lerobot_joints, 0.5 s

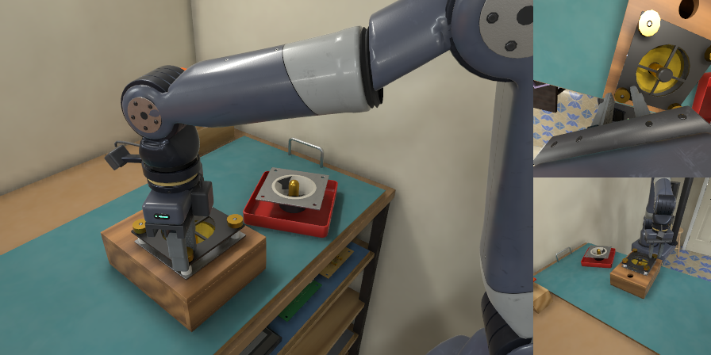R joints -29 26 79 0 75 167, 452 222 125, 0 0 -100, 67 -74 0, 32. Torso joints 430. Camera 67 421 511, 62 -58 -53, -68 -73 0
{"j1.pos": -29.5, "j2.pos": 26.1, "j3.pos": 79.0, "j4.pos": 0.0, "j5.pos": 75.0, "j6.pos": 167.2, "grip.pos": 29, "t1.pos": 430.0}

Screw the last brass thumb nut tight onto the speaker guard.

{"j1.pos": -29.4, "j2.pos": 26.2, "j3.pos": 78.8, "j4.pos": 0.1, "j5.pos": 75.3, "j6.pos": 117.4, "grip.pos": 29, "t1.pos": 430.0}
